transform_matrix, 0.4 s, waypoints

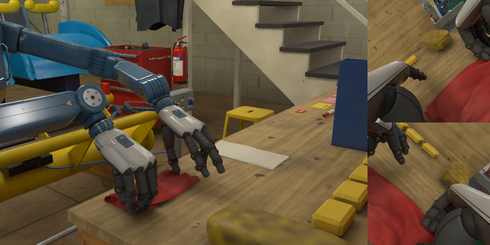R 655 -487 882, 0 1 -100, 83 -56 0, 35, tips 22 26 177, 30 82 178, 6 82 178, -18 83 173, -40 86 155. L 798 -333 895, 11 -16 -98, -58 79 -20, 134, tips 21 -26 177, 33 -164 170, 6 -197 162, -18 -80 173, -40 -147 146. Camera 681 -1382 1345, 10 96 -28, 99 -11 -1
right matrix: 0.559 0.829 0.005 0.655 0.829 -0.559 0.007 -0.487 0.009 0.000 -1.000 0.882; gripper: 0.035; thumb: 0.022 0.026 0.177; index: 0.030 0.082 0.178; middle: 0.006 0.082 0.178; ring: -0.018 0.083 0.173; little: -0.040 0.086 0.155
left matrix: -0.805 -0.583 0.112 0.798 -0.593 0.788 -0.163 -0.333 0.007 -0.198 -0.980 0.895; gripper: 0.134; thumb: 0.021 -0.026 0.177; index: 0.033 -0.164 0.170; middle: 0.006 -0.197 0.162; ring: -0.018 -0.080 0.173; little: -0.040 -0.147 0.146

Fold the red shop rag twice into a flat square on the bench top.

right matrix: 0.559 0.829 0.002 0.655 0.829 -0.559 0.010 -0.486 0.009 -0.004 -1.000 0.877; gripper: 0.036; thumb: 0.022 0.026 0.176; index: 0.030 0.083 0.178; middle: 0.006 0.083 0.178
left matrix: -0.805 -0.582 0.112 0.799 -0.593 0.788 -0.165 -0.333 0.008 -0.199 -0.980 0.895; gripper: 0.127; thumb: 0.023 -0.038 0.177; index: 0.033 -0.169 0.167; middle: 0.006 -0.198 0.162; little: -0.039 -0.147 0.146
